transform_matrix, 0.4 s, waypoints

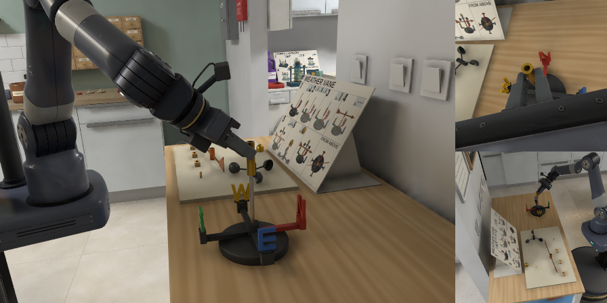R 404 -419 202, 75 8 -65, 12 -99 1, 14. Base. Camera 133 -980 399, 37 88 -30, 91 -40 -5
matrix: 0.646 0.119 0.754 0.404 0.087 -0.993 0.082 -0.419 0.759 0.012 -0.651 0.202; gripper: 0.014
base: 0.000 0.000 0.000

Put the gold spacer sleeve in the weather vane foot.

matrix: 0.646 0.118 0.754 0.403 0.087 -0.993 0.081 -0.420 0.758 0.013 -0.652 0.138; gripper: 0.000
